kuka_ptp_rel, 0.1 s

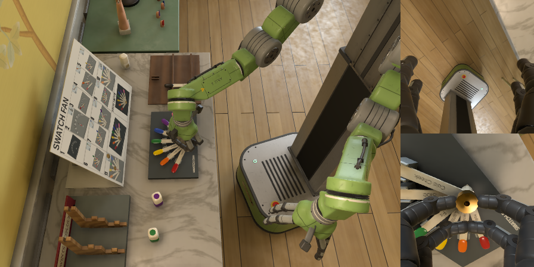R joints -19 20 18 54 143 113 40, 549 -36 836, -1 0 -100, -53 85 0, 20, tips 18 -18 131, 18 18 130, -18 6 129, -18 -5 129. L joints 38 -36 82 72 64 -144 150, 386 397 1014, 16 -2 -99, 61 -79 12, 126, tips 18 74 147, 18 -74 147, -18 -74 147, -18 74 147. Torso joints 794. Base. Camera 704 535 1898, -18 -48 -86, -95 32 2

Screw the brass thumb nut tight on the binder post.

R: PTP_REL {A1 0.50, A2 0.46, A3 -0.87, A4 0.49, A5 -0.06, A6 0.20, A7 10.94}
R: GRIP(5.2)
